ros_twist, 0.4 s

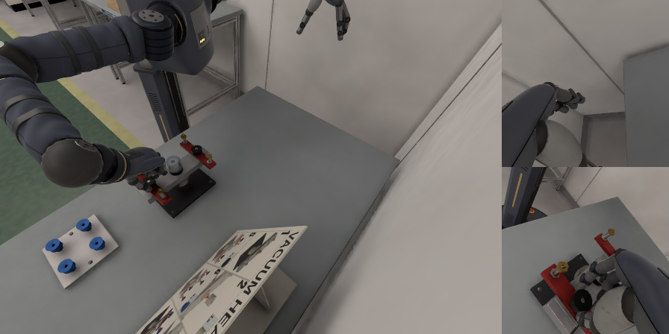R 183 -573 119, 0 0 -100, 11 99 0, 10, tips 6 30 124, 23 64 126, 6 45 69, -10 42 62, -21 40 56. L 523 -84 313, 0 0 -100, -100 0 0, 96, tips 15 12 123, 21 -106 124, 4 -106 125, -13 -107 122, -28 -104 102. Base. Camera 487 -830 587, -12 61 -78, 97 23 3

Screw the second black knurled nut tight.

right_twist: {linear: {x: 0.000, y: 0.000, z: 0.000}, angular: {x: 0.00, y: 0.00, z: 0.00}}
right_gripper: {position: 0.000}
right_thumb: {thumb_x: 0.002, thumb_y: -0.030, thumb_z: 0.007}
right_index: {index_x: -0.014, index_y: 0.030, index_z: 0.010}
right_middle: {middle_x: 0.000, middle_y: 0.000, middle_z: 0.000}
right_ring: {ring_x: 0.000, ring_y: 0.000, ring_z: 0.000}
right_little: {little_x: 0.000, little_y: 0.000, little_z: 0.000}
left_twist: {linear: {x: 0.000, y: 0.000, z: 0.000}, angular: {x: 0.00, y: 0.00, z: 0.00}}
left_gripper: {position: 0.096}
left_thumb: {thumb_x: 0.000, thumb_y: 0.000, thumb_z: 0.000}
left_index: {index_x: 0.000, index_y: 0.000, index_z: 0.000}
left_middle: {middle_x: 0.000, middle_y: 0.000, middle_z: 0.000}
left_ring: {ring_x: 0.000, ring_y: 0.000, ring_z: 0.000}
left_little: {little_x: 0.000, little_y: 0.000, little_z: 0.000}
cmd_vel: {linear: {x: 0.000, y: 0.000}, angular: {z: 0.000}}
